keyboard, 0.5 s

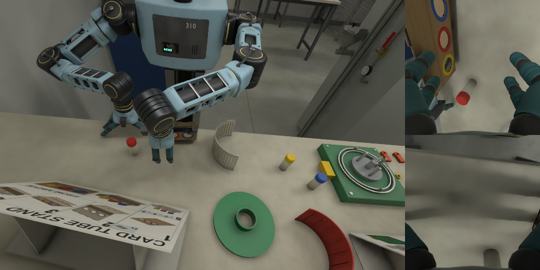R -235 574 487, -4 100 0, 100 4 7, 112, tips 18 -95 113, 19 94 113, -19 94 113, -19 -94 113. L -79 461 360, -3 93 37, 7 37 -93, 91, tips 19 53 131, 19 -54 131, -19 -53 131, -19 53 131. Base. Camera 574, 6 75 66, 100 -8 0

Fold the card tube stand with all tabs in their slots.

L> r2 w12
